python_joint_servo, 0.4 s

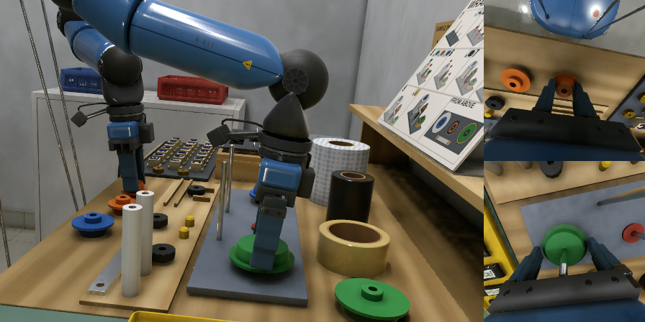R joints 8 24 52 -1 -82 -7, 536 -282 49, -10 0 -99, 0 100 0, 88. L joints -54 -10 92 -7 -78 55, 278 -13 32, 14 0 -99, 0 100 0, 35. Torso joints 832. Base. Camera 525 -860 303, -5 97 -24, 99 7 8
right.servo_j([0.135, 0.424, 0.913, -0.019, -1.438, -0.130])
right.gripper.move(0.088)
left.servo_j([-0.942, -0.175, 1.611, -0.119, -1.356, 0.959])
left.gripper.move(0.035)
torso.move(0.832)
base.move(0.000, 0.000, 0.000)

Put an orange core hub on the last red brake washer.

right.servo_j([0.135, 0.388, 1.080, -0.018, -1.569, -0.132])
left.servo_j([-0.933, -0.189, 1.743, -0.116, -1.472, 0.935])
left.gripper.move(0.026)
